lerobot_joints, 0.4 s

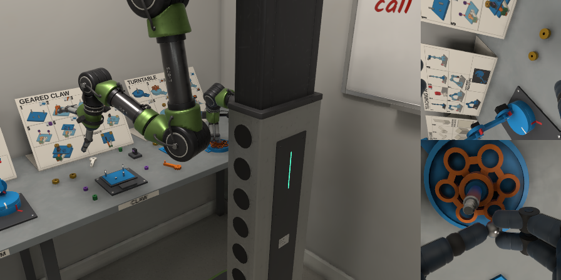R joints -5 -16 108 -26 -60 -137, 415 -232 46, 0 0 -100, -85 52 0, 5, tips 0 -12 129, 12 10 130, -12 11 131. L joints 19 -16 133 1 -100 -4, 464 341 232, 80 21 -56, -54 -14 -83, 126, tips 0 75 145, 12 -74 147, -12 -74 147. Torso joints 686. Base. Camera -733 751 692, 70 -59 -39, -65 -76 -1
{"right_j1.pos": -5.2, "right_j2.pos": -16.2, "right_j3.pos": 107.9, "right_j4.pos": -26.2, "right_j5.pos": -60.4, "right_j6.pos": -136.6, "right_grip.pos": 4, "right_thumb_x.pos": 0.0, "right_thumb_y.pos": -11.6, "right_thumb_z.pos": 128.6, "right_index_x.pos": 11.5, "right_index_y.pos": 10.1, "right_index_z.pos": 130.4, "right_middle_x.pos": -11.5, "right_middle_y.pos": 10.8, "right_middle_z.pos": 130.7, "left_j1.pos": 18.9, "left_j2.pos": -16.1, "left_j3.pos": 132.5, "left_j4.pos": 1.1, "left_j5.pos": -100.4, "left_j6.pos": -3.8, "left_grip.pos": 100, "left_thumb_x.pos": 0.0, "left_thumb_y.pos": 75.2, "left_thumb_z.pos": 145.4, "left_index_x.pos": 11.5, "left_index_y.pos": -74.1, "left_index_z.pos": 146.5, "left_middle_x.pos": -11.5, "left_middle_y.pos": -74.1, "left_middle_z.pos": 146.5, "t1.pos": 685.8, "forward.pos": 0.0, "left.pos": 0.0, "turn_left.pos": 0.0}

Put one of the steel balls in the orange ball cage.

{"right_j1.pos": -5.2, "right_j2.pos": -16.4, "right_j3.pos": 107.0, "right_j4.pos": -26.4, "right_j5.pos": -59.5, "right_j6.pos": -136.1, "right_grip.pos": 0, "right_thumb_x.pos": 0.0, "right_thumb_y.pos": -9.3, "right_thumb_z.pos": 127.8, "right_index_x.pos": 11.5, "right_index_y.pos": 8.3, "right_index_z.pos": 129.5, "right_middle_x.pos": -11.5, "right_middle_y.pos": 8.7, "right_middle_z.pos": 129.1, "left_j1.pos": 19.0, "left_j2.pos": -16.1, "left_j3.pos": 132.5, "left_j4.pos": 1.2, "left_j5.pos": -100.4, "left_j6.pos": -3.8, "left_grip.pos": 100, "left_thumb_x.pos": 0.0, "left_thumb_y.pos": 75.2, "left_thumb_z.pos": 145.4, "left_index_x.pos": 11.5, "left_index_y.pos": -74.1, "left_index_z.pos": 146.5, "left_middle_x.pos": -11.5, "left_middle_y.pos": -74.1, "left_middle_z.pos": 146.5, "t1.pos": 685.8, "forward.pos": -0.2, "left.pos": 0.0, "turn_left.pos": 0.0}
